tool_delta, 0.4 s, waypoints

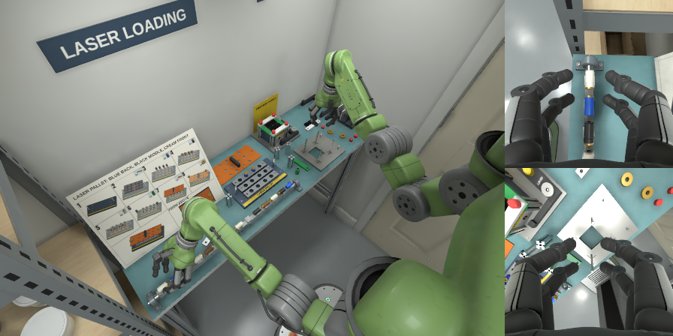R 282 708 813, 0 100 6, 100 0 -3, 30, tips 19 -23 146, 18 23 146, -18 23 146, -18 -23 146. L -247 798 227, -46 79 -41, -67 0 74, 40, tips 18 28 147, 18 -28 147, -18 -28 147, -18 28 147. Base. Camera 874, 0 78 62, 100 0 0

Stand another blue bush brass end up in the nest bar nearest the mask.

R500500500500500500499t500500500i500499500m500500500r500500500 L487502515501499499470t500485500i500514500m500515500r500485500 B500500500
